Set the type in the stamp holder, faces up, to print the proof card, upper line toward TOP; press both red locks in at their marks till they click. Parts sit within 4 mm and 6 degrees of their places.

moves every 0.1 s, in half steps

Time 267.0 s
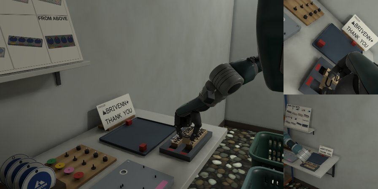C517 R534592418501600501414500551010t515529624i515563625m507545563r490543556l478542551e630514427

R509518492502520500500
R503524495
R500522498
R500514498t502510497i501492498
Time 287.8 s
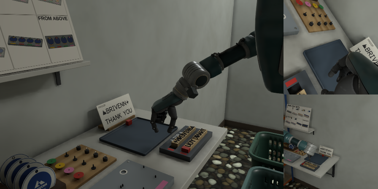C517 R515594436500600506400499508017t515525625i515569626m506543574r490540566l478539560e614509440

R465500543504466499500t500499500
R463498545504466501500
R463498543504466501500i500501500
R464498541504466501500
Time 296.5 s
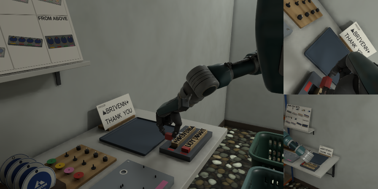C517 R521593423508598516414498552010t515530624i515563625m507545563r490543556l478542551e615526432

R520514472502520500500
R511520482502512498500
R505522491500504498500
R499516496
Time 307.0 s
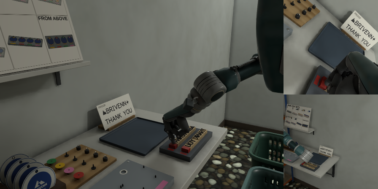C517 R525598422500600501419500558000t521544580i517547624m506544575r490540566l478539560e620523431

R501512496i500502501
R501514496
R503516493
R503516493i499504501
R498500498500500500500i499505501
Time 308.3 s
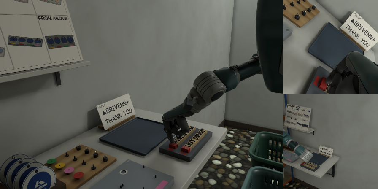C517 R524598422500600501419499558000t521544580i517551625m506544575r490540566l478539560e620522431

R503484495i500498499
R507480493498498498500i500498500
R516482485
R526488477i500498500
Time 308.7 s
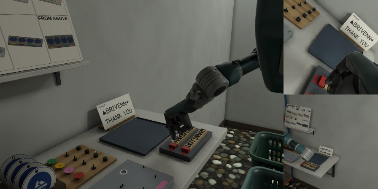C517 R526594421500600500418501557000t521544580i517550625m506544575r490540566l478539560e620518433

R536498471
R537506469
R528510475
R516514487
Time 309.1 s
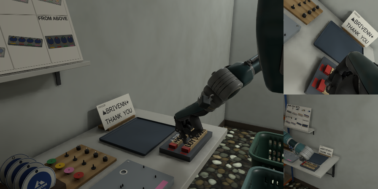C517 R534595415500600500418500557000t521544580i517547624m506544575r490540566l478539560e623513433

R505510493
hold
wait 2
R500500500
R500502500502500502500
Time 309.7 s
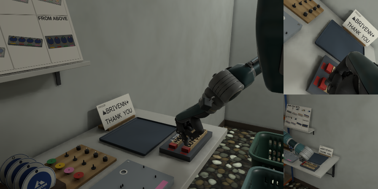C517 R534596415500600500418501557000t521544580i517547624m506544575r490540566l478539560e624514432

hold
R500502498
R498504498
R498504498
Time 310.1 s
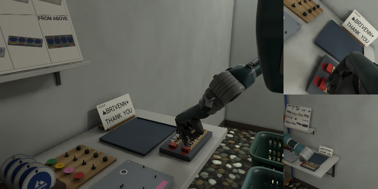C517 R534597415500600501418499557000t521544580i517547624m506544575r490540566l478539560e624515432

R500504498
R499504496
R499504496
R500502498
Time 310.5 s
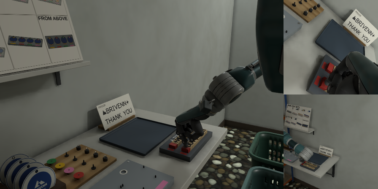C517 R534598415500600500418500557000t521544580i517547624m506544575r490540566l478539560e624516431

R500504498
hold
R500506498
R502506500i500502501
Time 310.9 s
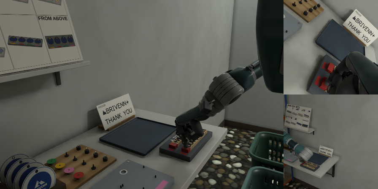C517 R534598415499600501418499557000t521544580i517546624m506544575r490540566l478539560e624516431

R502506498
R500508498
R500510498i499503501
Ri499503501
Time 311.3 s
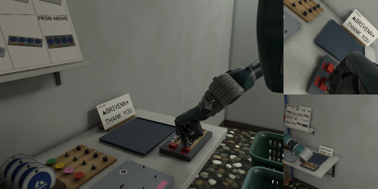C517 R533598416499600501418499557000t521544580i518546624m506544575r490540566l478539560e624517431

R502512498i499504501
R502514498i499505502
R502516498i499505502
hold
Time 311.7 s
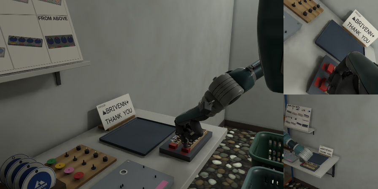C517 R533598416499600501418498557000t521544580i518545623m506544575r490540566l478539560e624517431

R500500498i499507502
hold
Ri499506502
Ri499504501
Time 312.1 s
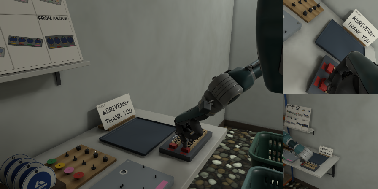C517 R533598416500600501418499557000t521544580i517547624m506544575r490540566l478539560e624517431

hold
hold
R502492498
R502478498i500501501
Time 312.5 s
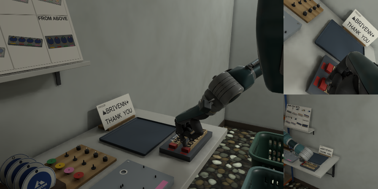C517 R534597416500600501418499557000t521544580i517550625m506544575r490540566l478539560e624516431

R498466498i500498500
R496458503
R496450511
R498446521500498500500
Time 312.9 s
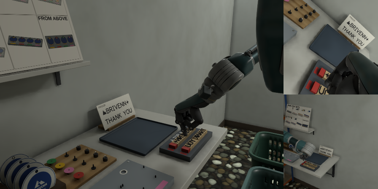C517 R533587418499600501418499557000t521544580i517547624m506544575r490540566l478539560e621505437

R499450529500494500500e415340561
R498456537498492498500e408334542
R501460551500492498500e427348515
R504456570500490500500
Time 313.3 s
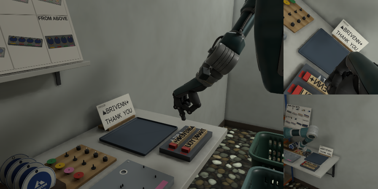C517 R533579426500600500415500553000t521544580i517547624m506544575r490540566l478539560e605473445

R506454582500486500500
R505454588500486500500
R503456587500486500500
R501456585500486500500
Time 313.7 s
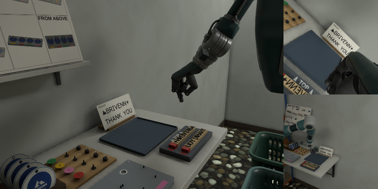C517 R534568447500600500410500543000t521544580i517547624m506544575r490540566l478539560e603453439

R502460579500488500500
R504468570500488498500
R504476556502490500500
R503480538502494500500
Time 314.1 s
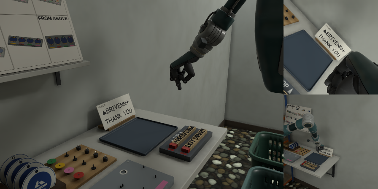C517 R535562462500600500407500536000t521544580i517547624m506544575r490540566l478539560e604448436

R501484520500496500500
R499492506
hold
hold
hold
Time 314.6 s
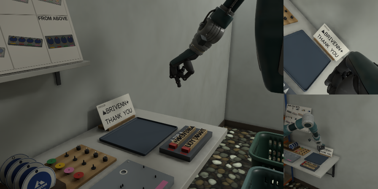C517 R535560464500600500406501534000t521544580i517547624m506544575r490540566l478539560e604448436

hold
hold
hold
R501498496
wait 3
Rt500500505i499507502m500500502
Rt499496523i498522505m500502517r500498509l500499503
Rt497476540i500542503m498522540r499507535l501497520
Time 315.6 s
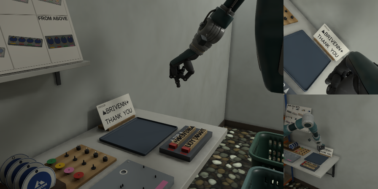C517 R535560463500600500406500534000t520544589i516554626m506543581r490539569l478538560e605448435

Rt495453536i503545500m498544544r498533552l498518544
Rt496452518i505537495m499553529r498560541l493554541
Rt498469502r499552518l493565518
Rt499486498m500521501r500527502l497543498
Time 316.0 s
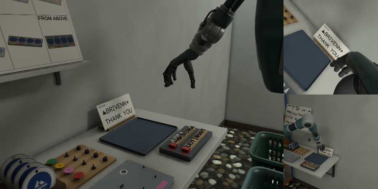C517 R535560463500600500406501534090t515494624i520600626m504597626r488592623l472587609e605448435

Rt500494499i501506498r500514498l500517494
Rm500505499r500509499l501506497
hold
hold
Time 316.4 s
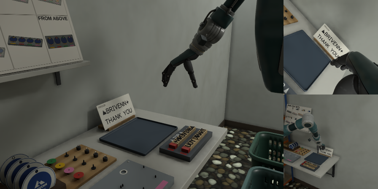C517 R535560463500600500406501534096t515488623i521602625m504606625r488606622l472604603e605448435

hold
hold
hold
hold
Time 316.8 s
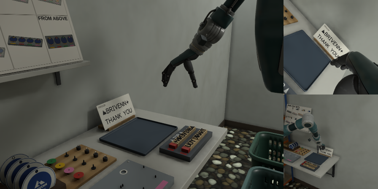C517 R535560463500600500406501534096t515488623i521602625m504606625r488607622l472605602e605448435

hold
hold
hold
hold
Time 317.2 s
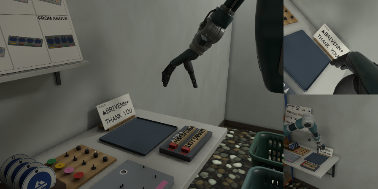C517 R535560463500600500406501534096t515488623i521602625m504606625r488607622l472605602e605448435

done
